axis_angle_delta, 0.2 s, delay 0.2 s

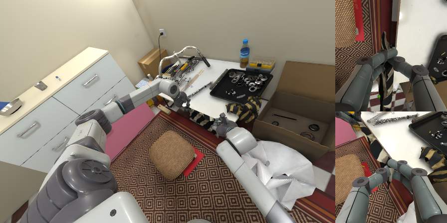R 639 331 493, 40 72 -57, 87 -49 0, 0, tips 0 -4 145, 12 2 147, -12 6 145. L 641 545 494, 26 -1 -97, 97 0 26, 0, tips 0 1 144, 12 3 144, -12 -3 148. Camera 319 71 1123, 26 65 -71, 66 -66 -36

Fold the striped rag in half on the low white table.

right thumb: 0.0 1.9 -1.1; index: 0.0 -1.8 -1.0; middle: 0.0 -1.2 -0.6
left thumb: 0.0 -1.8 -1.1; index: 0.0 1.2 -0.7; middle: 0.0 2.0 -1.1
